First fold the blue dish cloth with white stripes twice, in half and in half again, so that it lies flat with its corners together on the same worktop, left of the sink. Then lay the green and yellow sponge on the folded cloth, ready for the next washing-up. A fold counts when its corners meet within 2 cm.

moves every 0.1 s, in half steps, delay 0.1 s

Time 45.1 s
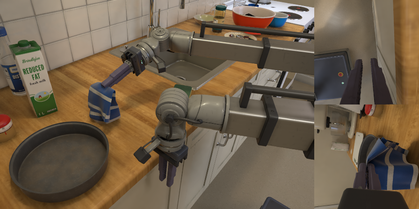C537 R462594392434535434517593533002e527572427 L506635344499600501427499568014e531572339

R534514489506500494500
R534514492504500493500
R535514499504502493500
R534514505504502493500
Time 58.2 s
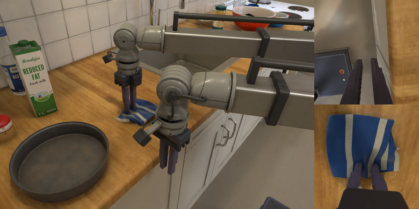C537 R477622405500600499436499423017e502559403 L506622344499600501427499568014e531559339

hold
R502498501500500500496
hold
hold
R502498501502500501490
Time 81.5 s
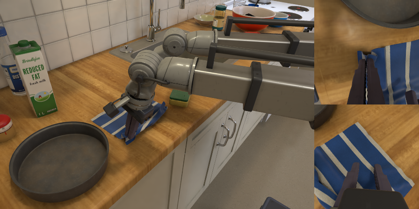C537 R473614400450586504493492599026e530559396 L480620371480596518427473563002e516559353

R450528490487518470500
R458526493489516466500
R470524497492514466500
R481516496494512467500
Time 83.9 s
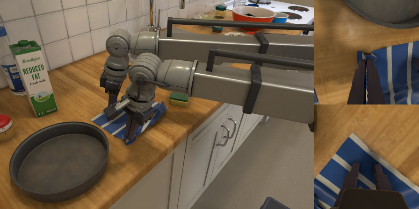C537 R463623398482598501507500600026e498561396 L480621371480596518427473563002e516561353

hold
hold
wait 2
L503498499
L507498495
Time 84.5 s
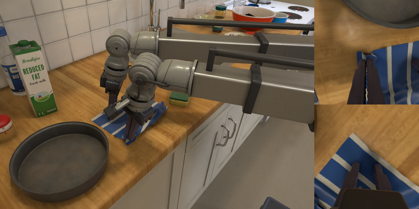C537 R463623398483599501507500600026e498561396 L480621371480596518427473563002e516561353

L509498492
L511498492
L510498494
L509498492
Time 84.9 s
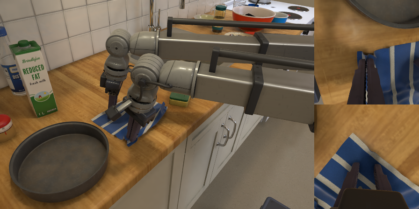C537 R463623398483599501507500600026e498561396 L482621370480596518427473563002e518561352

L509498492
L509498492
L511498492
L509498492
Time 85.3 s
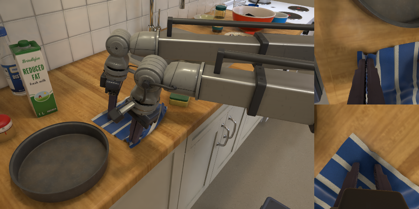C537 R463623398483599501507500600026e498561396 L483621368480596518427473563002e520561350

L509498492
L509498492
L511498492
L511498492
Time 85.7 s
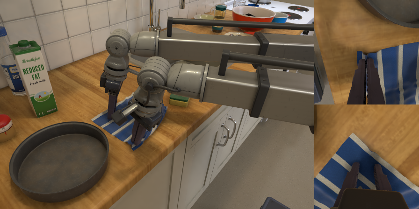C537 R463623398483599501507500600026e498561396 L485621366480596518427473563002e522561348

L511498492
L511498492
L507498495
hold
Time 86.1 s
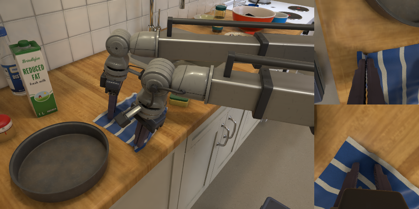C537 R463623398483599501507500600026e498561396 L487621365480596518427473563002e524561347

hold
R502496501500500504500 L494498506
R501492503500498512494 L489498512501502498500
R501486503499494522500 L491498511506502494500
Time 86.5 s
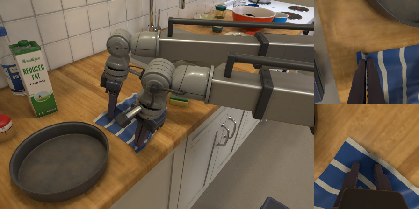C537 R463622398480598501507501600026e500561396 L486621365480596518427473563002e522561348

R503480502498488529490 L497496505510502490500
R513478498496480528486 L503496499512502484500
R520482493494470519482 L503496499513504477500
R531488490495464513500 L502496501509504473500
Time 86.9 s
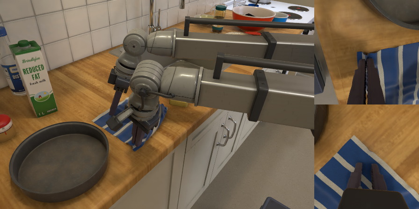C537 R464619398465594496496503600011e509561398 L485621366489596524426475562002e518561346

R541492489496462507493 L502496501503504474500
R545496486501462503500 L502498501498504478500
R545498482503460499500 L502498501495502481500
R542500478504460497500 L502500501493502484500
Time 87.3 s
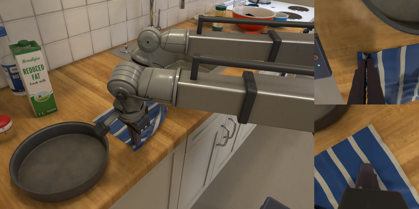C537 R472619395465592484467503594000e520561402 L485621366507596526424488564002e506561345

R540502479504460497500 L503500502491502488500
R540502479503460495500 L503500502490502490500
R539502476503462495500 L502498501492502491500
R540502474505462496500
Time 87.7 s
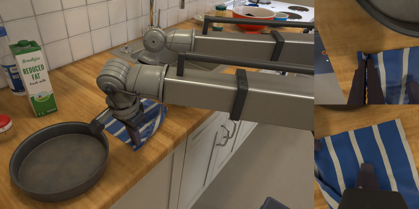C537 R479619391471593478445502583000e522561402 L485621366514597521424497565002e502561347

R544502472506462497500 L500498500497500498500
R538504478509468496500 L502496501498500499500
R528504483510476494500
R516502493
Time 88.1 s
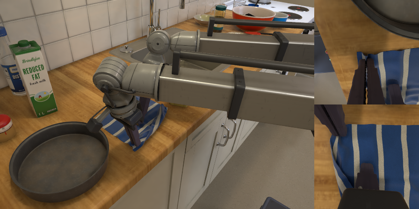C537 R486620386479595477427500568000e525561399 L485621366516597519424500565002e500561349

R506498497
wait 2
R502498501 L502498501
R502500501 L502500501
R502502501 L502502501
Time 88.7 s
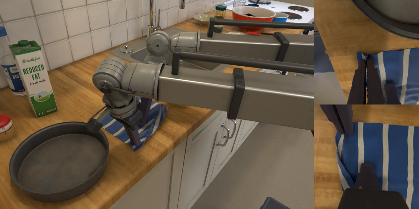C537 R488621385481596478425500566000e524561397 L485622366516597519424500565002e500561349

R503504499 L502504501
R503504499 L502504501
R502496501 L502496501
hold
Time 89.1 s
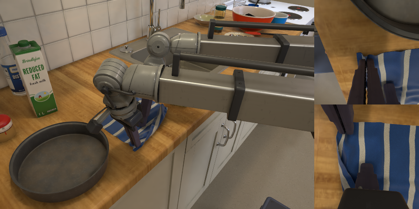C537 R488622385481596478425500566000e525562397 L485622366516597519424500565002e499562349

hold
R502498501
hold
hold
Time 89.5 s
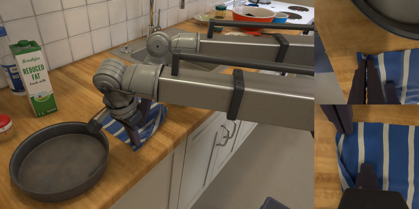C537 R488621385481596478425500566000e524561397 L485622366516597519424500565002e500561349

R502500501 L502498501
L502500501
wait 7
L502498501500500500515
L502498501500500500507
hold
hold
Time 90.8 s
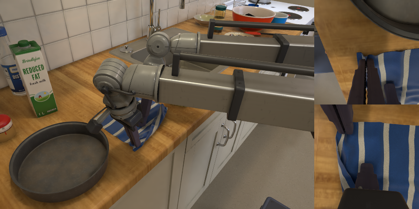C537 R488622385481596478425500566000e524562397 L485622366516597519424500566002e499562349

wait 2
L499498502500500500508
L503498499
L505498498500500500514
L507498495
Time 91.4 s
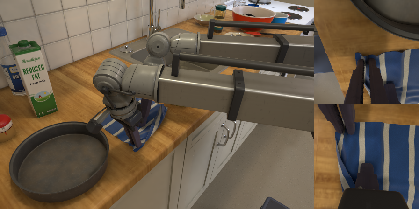C537 R488622385481596478425500566000e524562397 L485622366516597519424500566008e499562349

L508498493500500500518
L508498493
L510498494
hold
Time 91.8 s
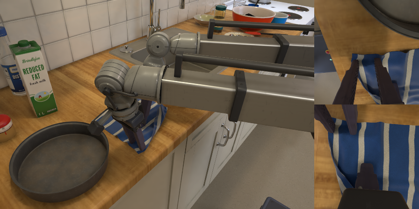C537 R488622385481596478425500566000e524562397 L487622365516597519424500566027e501562347

hold
hold
R504498493
R506498485
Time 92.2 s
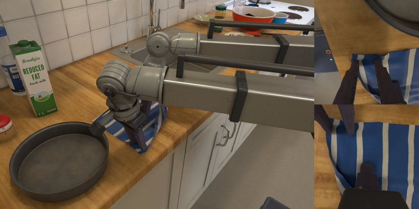C537 R488622385481596478425500566000e525562397 L487622365516597519424500566027e502562347

R508498477
R513498473
R518498471
R524498474
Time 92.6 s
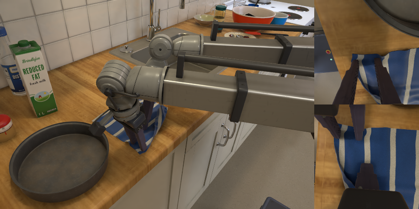C537 R490622380481596478425500566000e526562393 L487622365516597519424500566027e502562347

R524498477
R526498478
R528498483
R531498490
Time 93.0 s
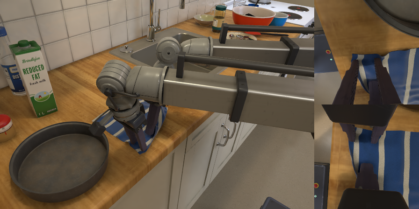C537 R494622376481596479425500566000e531562389 L487622365516597519425500566027e502562347

R529498502
R527498513500498500500
R527498522
R525498525
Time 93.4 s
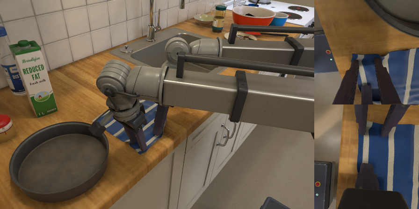C537 R500622376481596478424500565000e536562389 L487622365516597519425500566027e502562347

R522498526
R519498527
R517498523
R513498521
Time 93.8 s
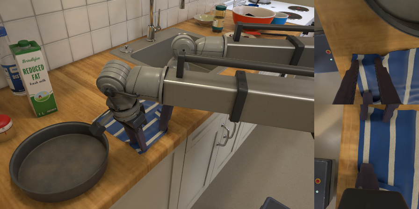C537 R504622382481596478424500565000e540562393 L487622365516597519424500566027e502562347

hold
hold
hold
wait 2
R505498507
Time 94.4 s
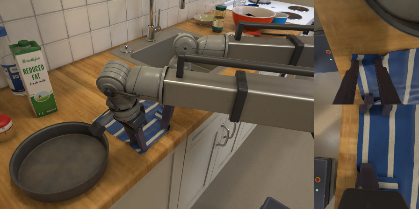C537 R505622384481596478424500565000e542562395 L487622365516597519424500566027e502562347

R510498515
R514498520
R517498523501502498500
R518498526
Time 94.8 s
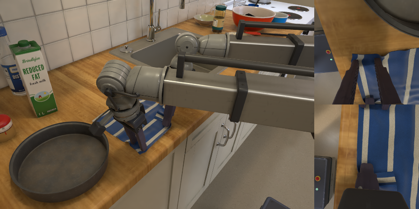C537 R507622386482596478424500565000e543562397 L487622365516597519424500566027e502562347

R517498528
R517498528
R518498526
R515498522
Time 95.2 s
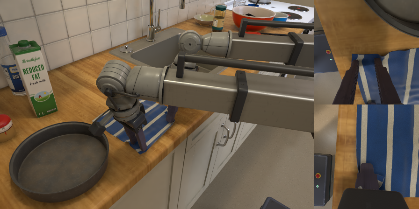C537 R510622392482596479425500566000e547562402 L487622365516597519424500566027e502562347

R513498519
hold
hold
hold
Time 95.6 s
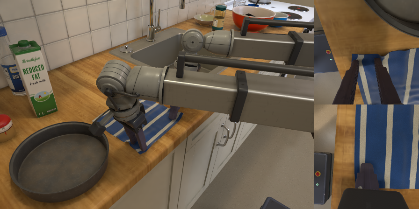C537 R512622394482596479425500566000e548562404 L487622365516597519424500566027e502562347

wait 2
R508498507
R514498512499498502500
R526498515
R532498513
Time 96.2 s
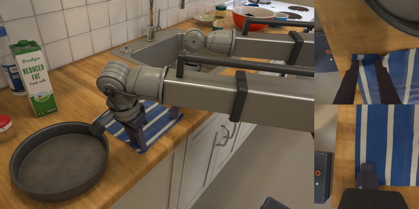C537 R514622396482596479424500565000e551562405 L487622365516597519425500566027e502562347

R530498508
R523498504
R513498501
hold
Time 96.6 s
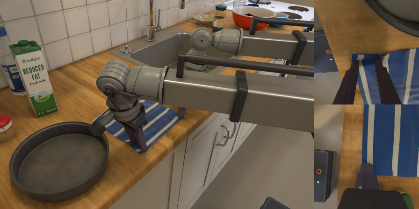C537 R519622397481596478424500565000e555562406 L487622364516597519424500566028e502562347

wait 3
R502494501 L503494499
R502482501e499484497 L503482499e500484500
R502470501e499472497 L503470499e500472500
R503468499e499470497 L500466500e500470500
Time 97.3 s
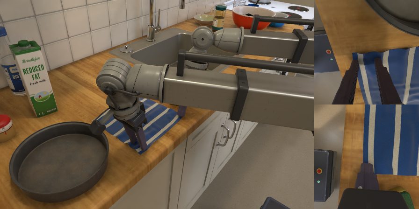C537 R519619397482596479424500565000e555559406 L487620364516597519424500566028e502559347

R503478499e499480497 L500478500e499480502
hold
hold
hold
hold
